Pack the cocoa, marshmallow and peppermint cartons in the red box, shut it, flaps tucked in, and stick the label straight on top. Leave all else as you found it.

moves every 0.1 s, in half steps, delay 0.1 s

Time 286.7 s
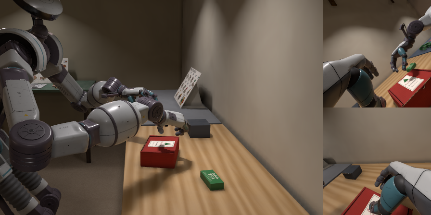C513 R511608589488571569599500516047t522522654i530589655m506590654e410581465 L484595630557577470432564535070t521487654i530398655m506397655e373609745

R505550533t500505500i500494500m500495500
R503538514t500505500i500494500m500495500
R501530506t500506499i500494499m500495500
Rt500506500i500494500m500496501
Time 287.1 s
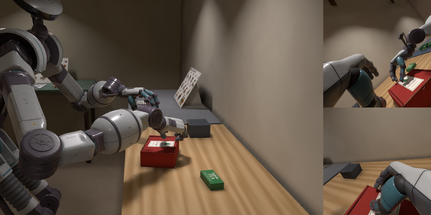C513 R512616597491571570599500513036t521527654i530583655m506585654e412589472 L484595630557577470432564536070t521487654i530398655m506397655e373609745

R498512500t500506500i500494500m499497501
R496500498m499497501
R495490487t500505500i500494500m499496501
R492488457t500506500i500494500m500495500
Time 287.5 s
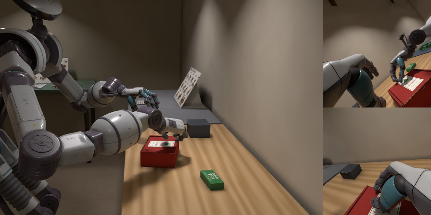C513 R513617597492571570599498513023t522535654i530575655m506581655e412590472 L484595630557577470432564535070t521487654i530398655m506397655e373609745

R491492429t500506500i500494500m500494500e471450451
R492510437t500506500i500494500m500494500
R497524466t500506500i500494500m500494500
R499524492t500506500m500494500
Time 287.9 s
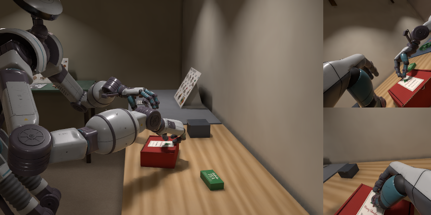C513 R511616587492571570599499513010t522541654i530569655m506574655e407583464 L484595630557577470432564536070t521487654i530398655m506397655e373609745

Rt500506500m500495500
Rt500506499m499495500
Rt500506500m499495500
Rm499495500
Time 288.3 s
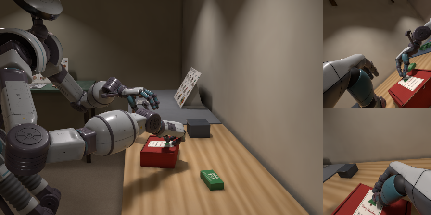C513 R512617586492570571599498513000t522547654i530564655m506570655e407582464 L484595631557577470432564535070t521487654i530398655m506397655e373609745

Rt500507498i500495498m500499499
Rt501513495i500491496m500497498
Rt502519492i499487494m500494497
R498512498t503528488i499481491m500491497
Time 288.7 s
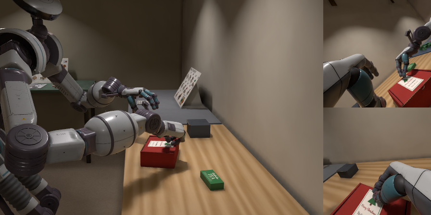C513 R511617586492570571599498513000t521551653i530565655m506566653e406583464 L484595631557577470432564535070t521487654i530398655m506397655e373609745

R498494496t502514494i499492496m500502501
R497472494t501485501i500517502m499523504
R496446480500498502500t501468503i499536502m499538503
R494430461498492500500t501464502i501532501m500533501
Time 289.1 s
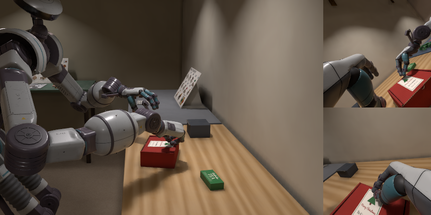C513 R511615585491571570599499513000t521554651i531567655m506568653e406581463 L484595630557577470432564536070t521487654i530398655m506397655e373609745

R490436435498484500500t500469500i499520498
R486452416496476500500i498510498m501508499
R485466404496474500500i498506499
R486466402498472500500m500502500
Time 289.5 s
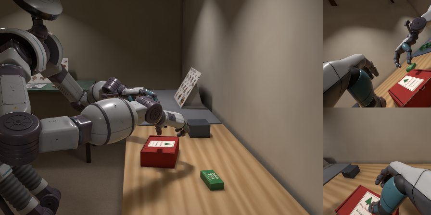C513 R509604576487572569598499520061t522518654i531598655m506601654e404570456 L484595630557577470432564535070t521487654i530398655m506397655e373609745

R487468404498472500500
R489468410496474500500
R491476429496478500500
R493484449498484502500
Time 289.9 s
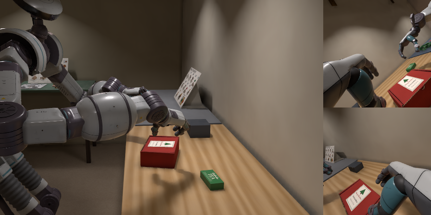C513 R506597555475574562592499539070t522513653i530603655m506603654e398562451 L484595630557577470432564536070t521487654i530398655m506397655e373609745

R495492473500490502500
hold
hold
hold
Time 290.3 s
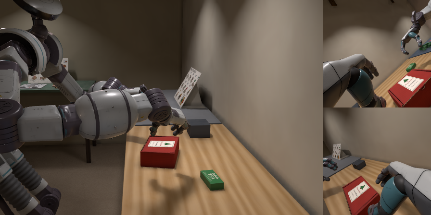C513 R504594548470574560589499546070t522513653i530603655m506603654e397560450 L484595630557577470432564536070t521487654i530398655m506397655e373609745

R498508522500504500500
R495516548502508500500
R488524577502514502500e509512507
R487528593502518502500e513514509
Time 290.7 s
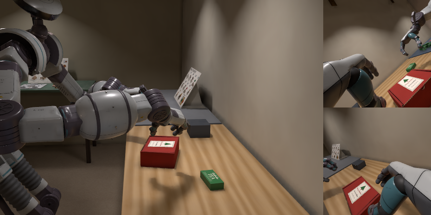C513 R504595550471574560590499544070t522513653i530603655m506603654e398561451 L484595630557577470432564536070t521487654i530398655m506397655e373609745

R486530603504520500500e517524516
R487530607504520500500e522536522
R489530607504520500500e527544529
R492530606504520500500
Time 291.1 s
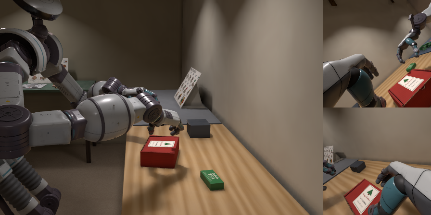C513 R502602571478572565595500532070t522513653i530603655m506603654e401566454 L484595630557577470432564535070t521487654i530398655m506397655e373609745

R495540592504516500500
R499548574502510500500
R501550550500506500500
R503546530
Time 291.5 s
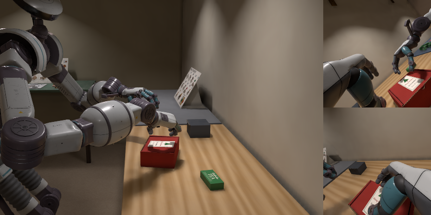C513 R501608589484571569597501522070t522513653i530603655m506603654e407577461 L484595630557577470432564535070t521487654i530398655m506397655e373609745

R501536512
R499528506
R500514500
R500508500
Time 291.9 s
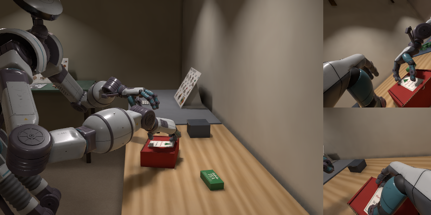C513 R501616594485571569598501521070t522513653i530603655m506603654e407583465 L484595630557577470432564536070t521487654i530398655m506397655e373609745

hold
hold
R500510500m499501501
R500512500
Rm498502501
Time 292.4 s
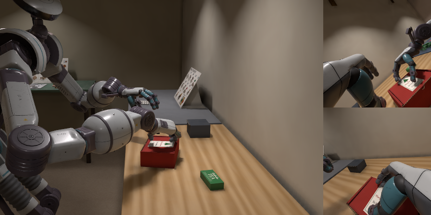C513 R501617594486571569598499521070t522513653i530603655m507602654e407583465 L484595630557577470432564536070t521487654i530398655m506397655e373609745

R498512502
hold
hold
R498490496m497503502
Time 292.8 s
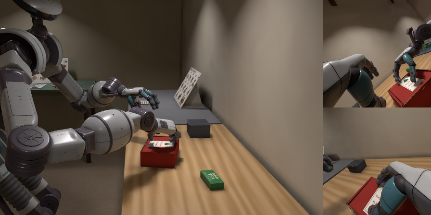C513 R501617594487571569598499521070t522512653i530603655m507602654e407584465 L484595630557577470432564536070t521487654i530398655m506397655e373609745

R497466490500498504500
R503438468500496502500
R506424442498492500500m501499499
R508434414498486500500m502498499
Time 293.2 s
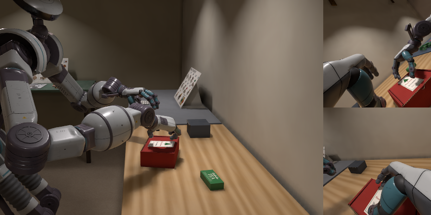C513 R501611592485571569598500522071t522512653i530603655m504605656e407580463 L484595631557577470432564535070t521487654i530398655m506397655e373609745

R508454396496482502500
R511468387498480500500
R511470385498480500500
R511474389496480500500
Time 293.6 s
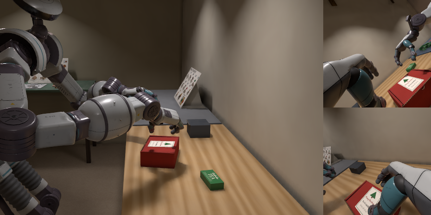C513 R503601573478573565595500532070t522512653i530603655m506603655e402566454 L484595630557577470432564536070t521487654i530398655m506397655e373609745

R510472395496482500500e484464482
R508478414498484500500e489472487
R506482434498488500500
R501492466
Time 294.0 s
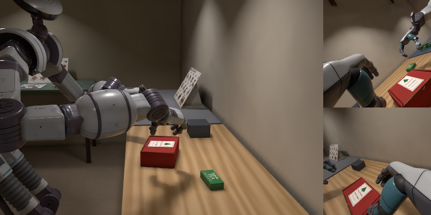C513 R504595552472574561590500543070t522512653i530603655m506603655e398559450 L484595630557577470432564536070t521487654i530398655m506397655e373609745

R501496486
hold
hold
hold
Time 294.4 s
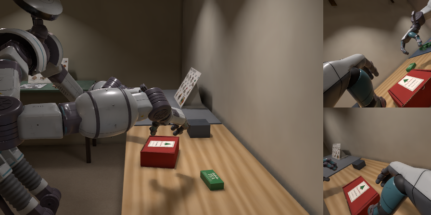C513 R504594548470574560589500545070t522512653i530603655m506603655e398558449 L484595630557577470432564535070t521487654i530398655m506397655e373609745

hold
hold
hold
hold
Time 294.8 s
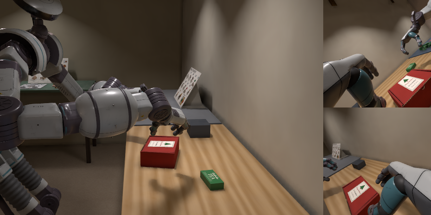C513 R504594548470574560589500545070t522512653i530603655m506603655e398558449 L484595630557577470432564536070t521487654i530398655m506397655e373609745

hold
hold
hold
hold
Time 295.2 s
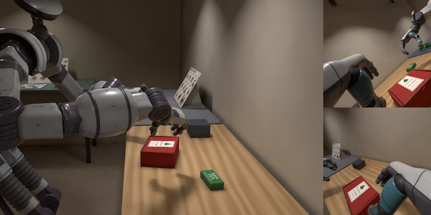C513 R504594548470574560589500545070t522512653i530603655m506603655e398558449 L484595630557577470432564536070t521487654i530398655m506397655e373609745

done
